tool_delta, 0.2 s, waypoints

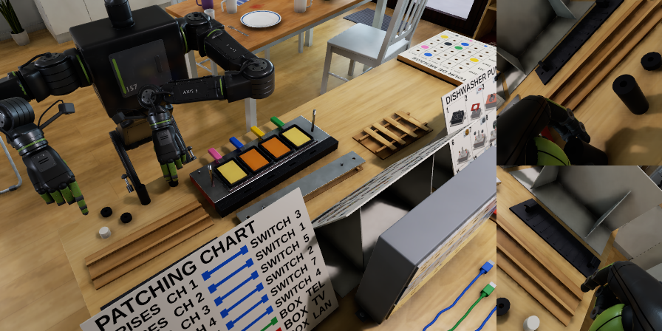R -438 613 518, 0 100 0, 67 0 -74, 59, tips 15 -3 124, 15 98 125, 6 43 74, -10 40 66, -21 39 59. L -262 720 689, 0 100 0, -36 0 93, 20, tips 15 -30 124, 23 -64 125, 6 -65 125, -10 -40 59, -21 -40 54. Base. Camera 767, -3 71 70, 100 5 0

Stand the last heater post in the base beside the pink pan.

R518499506500500487499i500499500m500500500r500500500l500500500 L493500482500500500485t500490498i500504499m500506498r500500499l500499498 B500500500
